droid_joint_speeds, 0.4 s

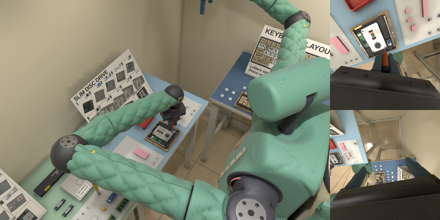R joints -27 87 54 105 94 -116 14, 543 -718 1226, 0 0 -100, 0 -100 0, 110. L joints 92 8 -104 119 -95 77 -111, 478 -185 903, 0 0 -100, -67 -74 0, 16. Torso joints 674. Camera 174 535 1978, 27 -57 -78, -90 -44 0

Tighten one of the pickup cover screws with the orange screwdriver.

[0.00, 0.00, 0.00, 0.00, 0.00, 0.00, 0.00, 0.00, -0.08, 0.02, 0.06, 0.01, -0.05, 0.08, 2.04, 0.92, 0.002]
